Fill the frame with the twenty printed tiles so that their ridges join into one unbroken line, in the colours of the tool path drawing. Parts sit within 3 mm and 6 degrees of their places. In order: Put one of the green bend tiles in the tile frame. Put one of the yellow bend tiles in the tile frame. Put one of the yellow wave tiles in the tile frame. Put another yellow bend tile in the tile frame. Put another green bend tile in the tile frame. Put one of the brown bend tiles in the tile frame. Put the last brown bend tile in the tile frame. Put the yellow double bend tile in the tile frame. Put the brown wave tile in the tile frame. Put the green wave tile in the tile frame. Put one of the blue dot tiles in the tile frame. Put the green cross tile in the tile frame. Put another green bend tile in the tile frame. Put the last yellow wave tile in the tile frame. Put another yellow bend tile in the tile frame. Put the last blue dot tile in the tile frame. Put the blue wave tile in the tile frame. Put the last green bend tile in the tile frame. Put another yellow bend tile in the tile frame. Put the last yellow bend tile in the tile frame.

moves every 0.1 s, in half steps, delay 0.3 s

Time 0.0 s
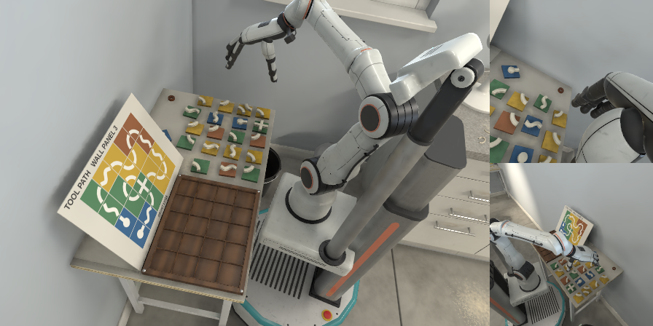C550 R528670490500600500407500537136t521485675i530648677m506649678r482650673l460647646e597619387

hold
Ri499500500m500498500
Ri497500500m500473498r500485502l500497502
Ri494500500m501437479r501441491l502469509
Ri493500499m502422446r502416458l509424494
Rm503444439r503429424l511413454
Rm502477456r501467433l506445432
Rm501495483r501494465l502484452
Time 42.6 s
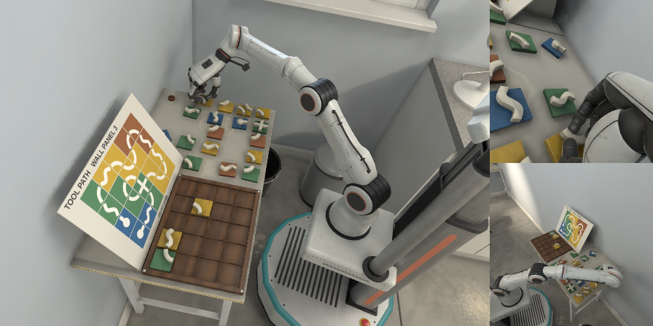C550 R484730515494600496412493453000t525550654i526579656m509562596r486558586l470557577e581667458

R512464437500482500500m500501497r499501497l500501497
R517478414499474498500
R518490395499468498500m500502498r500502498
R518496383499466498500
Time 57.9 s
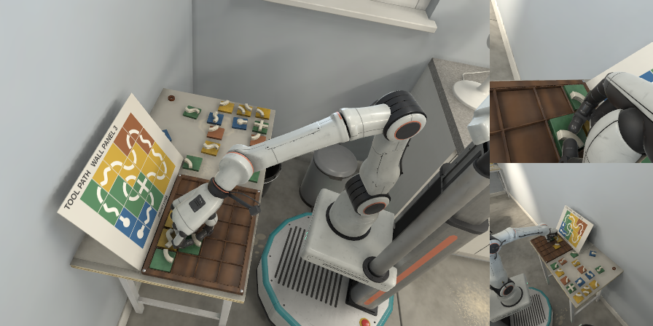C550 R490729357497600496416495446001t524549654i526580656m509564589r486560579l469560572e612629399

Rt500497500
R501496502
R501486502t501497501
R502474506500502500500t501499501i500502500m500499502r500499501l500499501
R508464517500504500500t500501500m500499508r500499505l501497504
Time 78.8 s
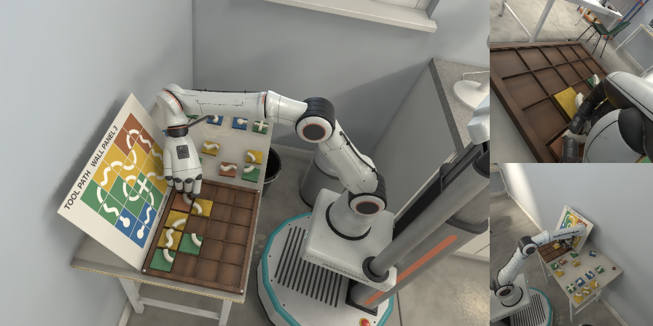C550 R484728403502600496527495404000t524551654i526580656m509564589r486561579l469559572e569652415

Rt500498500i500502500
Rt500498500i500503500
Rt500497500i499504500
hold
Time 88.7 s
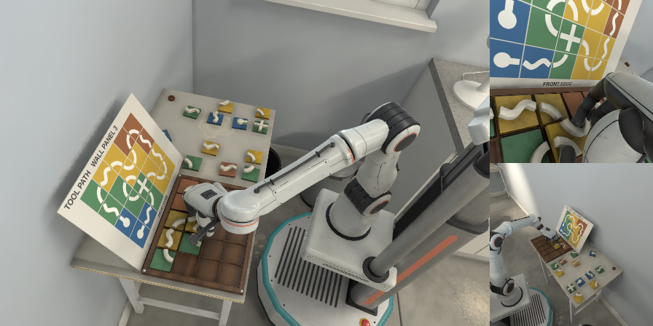C550 R492726371496600503443495582019t524539655i524595656m509564589r486560579l469560572e606632390

R501508502t501506498i501495498
R500506503t500502499i500498499
R498506507t500499500i500499500
Rt500498501i500501500
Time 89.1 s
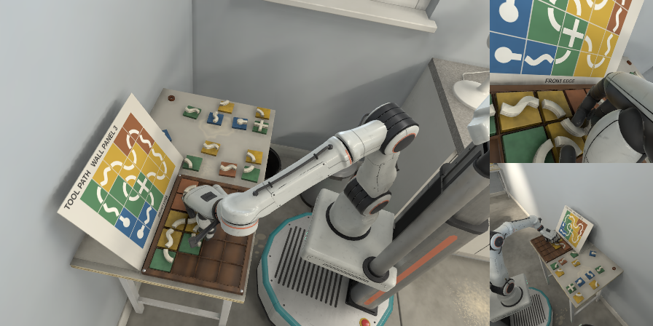C550 R492728371496600503443495582019t524540654i524595656m509564589r486560579l469560572e605632390

Rt500498500i500502500
Rt500498500i500503500
Rt500497500i500503500
hold
Rt500497501
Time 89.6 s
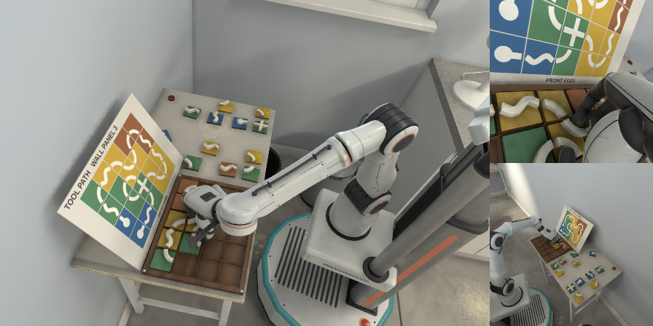C550 R492729372496600503443495582022t524537654i524597656m509564589r486560579l469560572e605632390

R501492502t499498501
R502484503t499498501
R505470509m500499503r500499502l500499502
R510462520500502500500t501504500i500498500m500497517r500497514l501496512
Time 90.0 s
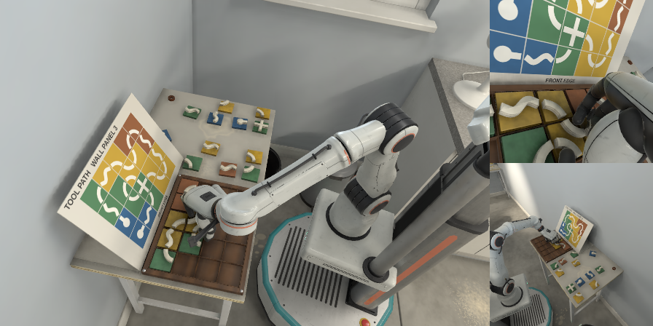C550 R491729372496600503443495582026t524534654i524600656m509564589r486560579l469560572e604632390

R520460545t502510500i501492500m500498516r500497514
R528464572t501513499i501488500
R536474596500502500500t500500499i500500499
R543488608503504500500t500501499i500499499m500500499r500500499l501500499
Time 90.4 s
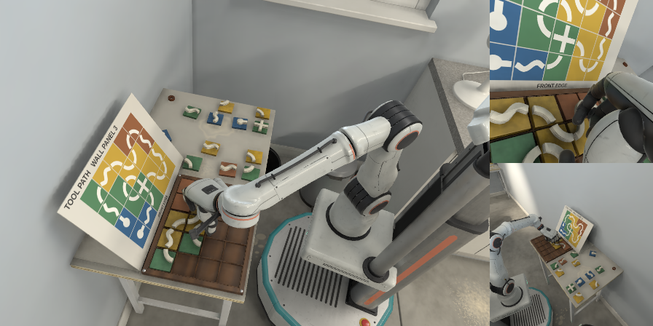C550 R493723375496600503444495583024t523535655i524598656m509561599r486558588l469556579e607631391

R546498616t500497500i500496500m500500501r500500501l501500500
R546502619t500502501i500496501
R544510613504504499500t500504501i500496501r500500501l500500501
R542516609t500505500i500497500
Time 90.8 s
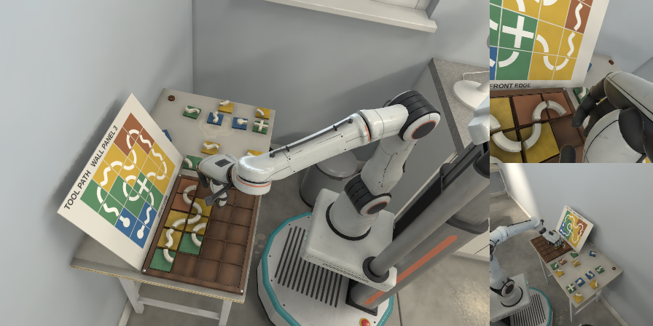C550 R501719396496600503445495583015t524541654i524593656m509562604r486557593l470555584e620628399

R535518594
R529518574503504500500t500499499i500499499
R519514548t501501499i501496499m500500498r500500498l500500499
R508510524t500501500i500499500m499500500r500500499l501500500
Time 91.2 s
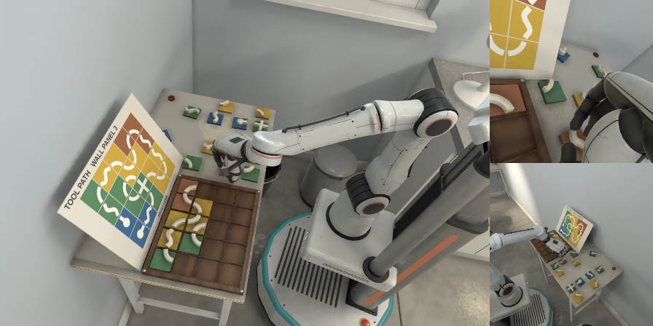C550 R511721421496600504446495584008t524545655i525588657m509562606r486557594l470555584e632628402

R502504509t500502499i500497499m500500499l501500499
R501502502t500501501i500501501m500500501r500500501l500500501
Ri500501500
Rl500500501
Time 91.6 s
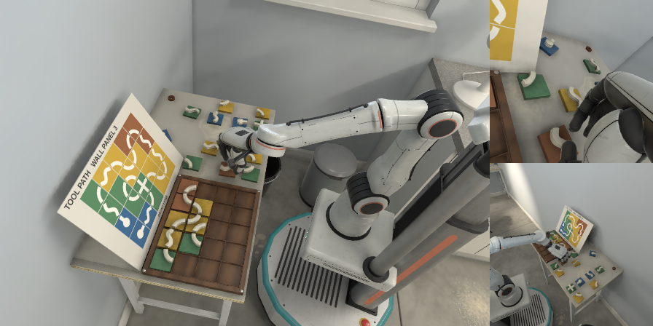C550 R514724429496600505447494585006t525546654i525585656m509562605r486557593l470555584e636628402

hold
hold
R501508502
R501518502
R501524502
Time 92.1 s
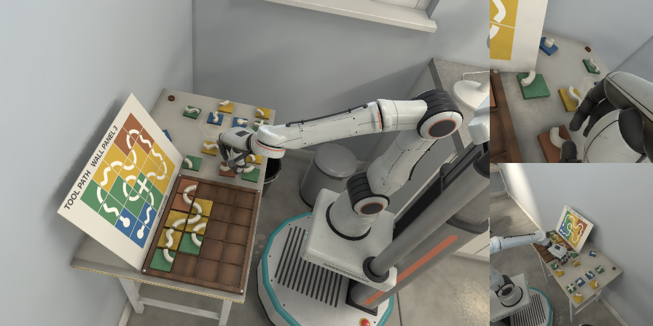C550 R514724429496600505447493585006t525547655i525586656m509562605r486557594l470555585e636628402

R501524502
R501520502
R502512499t500503499i500498500
R502508499t500506500i500495501
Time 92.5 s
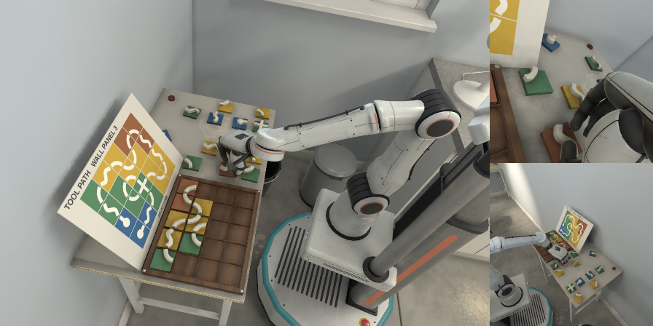C550 R514728430496600505447494585006t525547655i525586656m509562605r486557594l470555585e635628402

Rt500505500
Rt500504500i501495500
Rt500497500i501494500
Rt500500499i500497498l500500499
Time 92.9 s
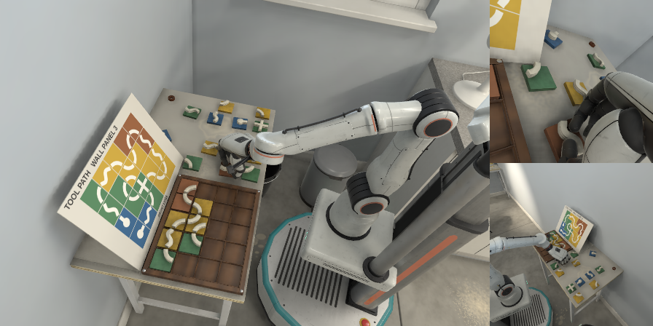C550 R514731429496600505447493585001t525550655i525584657m509562605r486557594l470555585e633628402

Rt500503498i500496497m500500497r500500497l500501497
Rt501509496i501495496m500499495r500500496l501501496
Rr500500496l501501496
Rt501508497i501494497m500500495r500500496l501501496
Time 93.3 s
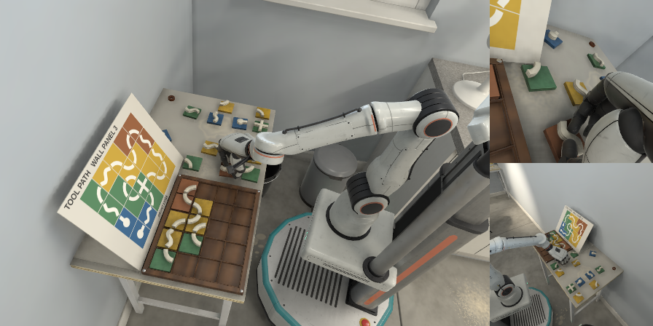C550 R514731429496600505448493585000t525549655i526580657m509562605r486557594l470555584e633628402

R501490502m500500495r500500496
R500478500r500500496l501501497
R499464498m500500496r500501496l500501497
R495454494m500500496r500501496l500501497
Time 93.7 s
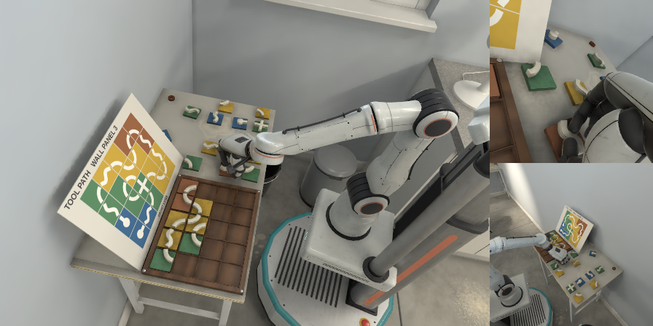C550 R514731429496600505447493585000t525551654i526580656m509561599r486557588l470557579e633628402

R483454475
R471464452500502497500m500501496r499501496l500501497
R457482427500506497500
R447498412500506500500
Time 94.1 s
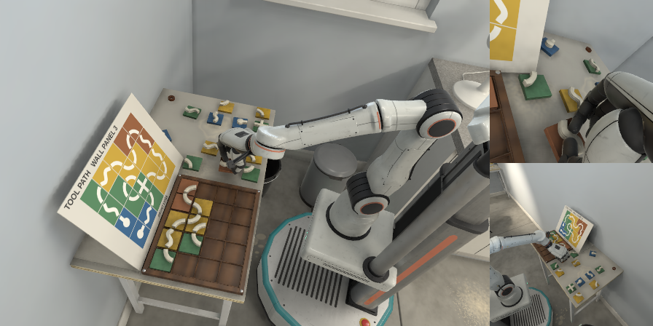C550 R513723428496600505448493585000t525551654i526580656m509561593r486558584l470558575e635628402

R446510413498506501500m500502498r500502499l500500499
R456514430
R472512454497502500500
R487506477r499502499
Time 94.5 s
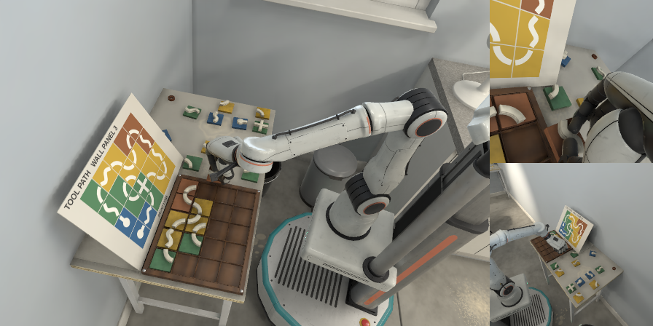C550 R503720412497600507451493587000t525551654i526580656m509562590r486558580l469559573e625628401

R497502492498500501500
hold
hold
hold
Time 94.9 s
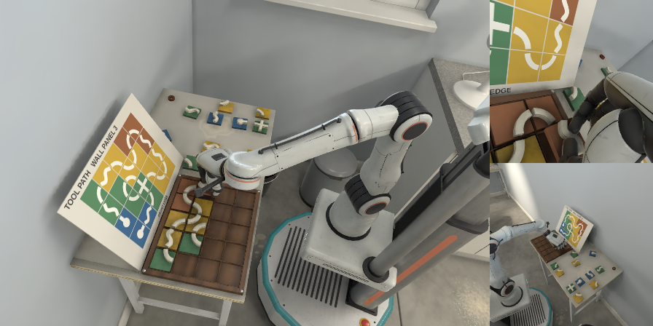C550 R497722403497600506453493588000t525551654i526580656m509564589r486561580l469559572e615629398

R502504503497500500500
R501510502496502498500
R501514502
R501516502
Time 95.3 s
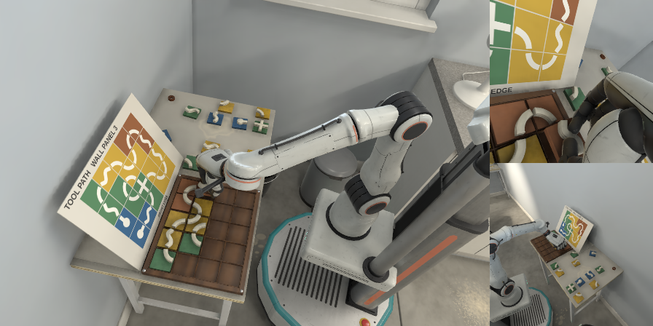C550 R497723403497600506453494588000t525551654i526580656m509564589r485561579l469559572e615629398

R501516502498500501500
R501514502
R503510500
R501508502t501506497i501495498
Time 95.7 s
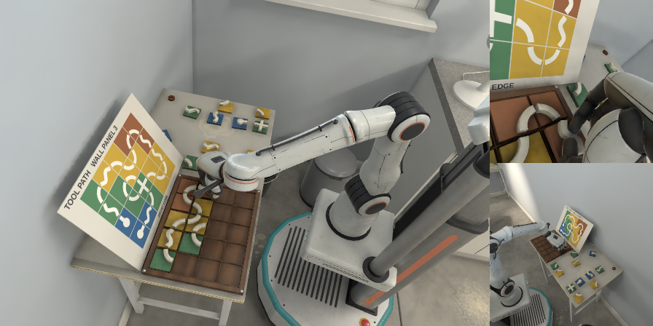C550 R497727403498600504453495588000t525551654i526580656m509564589r485561579l469559572e614629398

R500504503t500502499i500498499
R498504507t500499500i500501500
Rt500498500
Rt500498500i500502500
